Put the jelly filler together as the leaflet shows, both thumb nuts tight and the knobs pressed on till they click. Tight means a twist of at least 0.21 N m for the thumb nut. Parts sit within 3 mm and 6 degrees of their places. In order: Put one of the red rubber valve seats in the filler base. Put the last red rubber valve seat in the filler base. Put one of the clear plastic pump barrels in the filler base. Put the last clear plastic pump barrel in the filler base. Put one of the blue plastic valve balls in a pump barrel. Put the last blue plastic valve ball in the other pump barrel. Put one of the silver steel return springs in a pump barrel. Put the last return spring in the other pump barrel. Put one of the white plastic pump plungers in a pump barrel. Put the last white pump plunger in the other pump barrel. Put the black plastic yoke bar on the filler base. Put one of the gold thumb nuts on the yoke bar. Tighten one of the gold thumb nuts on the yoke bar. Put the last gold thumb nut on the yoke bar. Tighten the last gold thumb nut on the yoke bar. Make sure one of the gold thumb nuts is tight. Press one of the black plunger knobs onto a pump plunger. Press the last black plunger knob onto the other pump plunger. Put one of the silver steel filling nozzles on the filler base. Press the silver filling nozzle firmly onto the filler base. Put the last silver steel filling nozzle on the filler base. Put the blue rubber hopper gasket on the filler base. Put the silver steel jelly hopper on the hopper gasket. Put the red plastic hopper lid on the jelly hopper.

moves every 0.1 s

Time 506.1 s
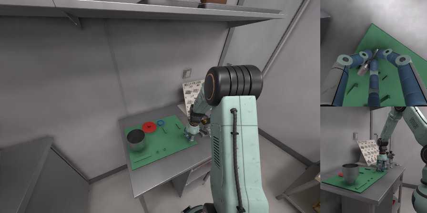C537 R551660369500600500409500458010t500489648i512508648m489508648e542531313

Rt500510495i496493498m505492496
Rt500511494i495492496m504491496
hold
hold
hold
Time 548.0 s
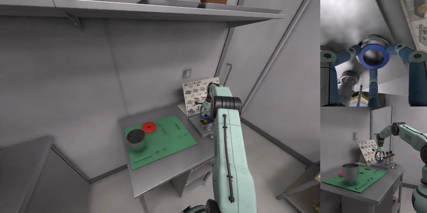C537 R593650418500600500565500576054t500466646i531517646m469517646e565569338

hold
Rt500507498i490495497m509494497
Rt500502499i497498499m503498499
Rt500499500i501500500m499501500
Rt500497500i503502500m497502500
Rt500495500i504503500m496502500
Rt500496500m497502500
Ri503502500
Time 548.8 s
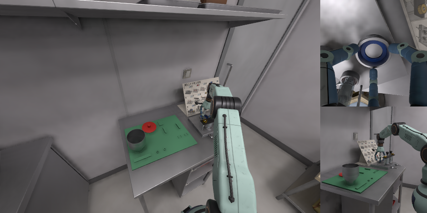C537 R593650418500600499565500576064t500460646i535520646m465520646e565569338

Rt500498500m499501500
hold
Rt500498501m499501501
Rt500499501
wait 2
R498489500t500488500i511506500m490506500
R496478501t500476500i521512501m479512500
R494474500t500470500i528516500m472516499
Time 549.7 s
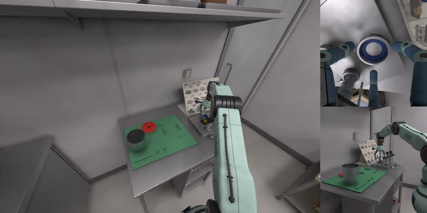C537 R592646419500600500565500576087t500448647i544525647m456526647e565568338

R491476499
R481480496t500487499i512507499m488507499
R472483493t500493499
R466484491
R463485490t500499500
